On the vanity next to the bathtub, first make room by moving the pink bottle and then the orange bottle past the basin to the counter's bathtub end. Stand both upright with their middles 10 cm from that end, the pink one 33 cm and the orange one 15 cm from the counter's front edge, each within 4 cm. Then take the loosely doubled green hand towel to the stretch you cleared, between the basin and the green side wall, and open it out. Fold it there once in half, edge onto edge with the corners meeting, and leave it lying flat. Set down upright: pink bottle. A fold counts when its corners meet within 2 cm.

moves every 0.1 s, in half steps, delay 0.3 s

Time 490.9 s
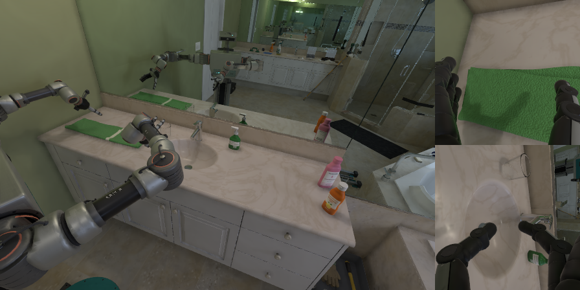C535 R422652478510558581530420553029t500476645i523602630m500522647r477603629e469608366 L287660563492569572591534477126t500575645i523426647m500426647r477427647e240618455

hold
hold
hold
hold
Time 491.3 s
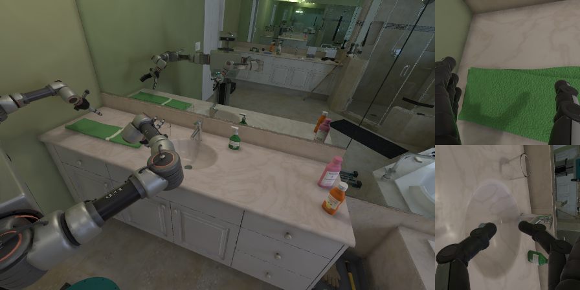C535 R422652478510558581530420553029t500476645i523602630m500522647r477603629e469608366 L287660563492569572591534477126t500575645i523426647m500426647r477427647e240618455

hold
hold
hold
hold
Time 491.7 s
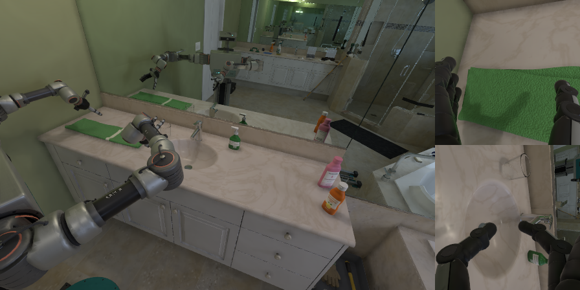C535 R422652478510558581530420553029t500476645i523602630m500522647r477603629e469608366 L287660563492569572591534477126t500575645i523426647m500426647r477427647e240618455

done
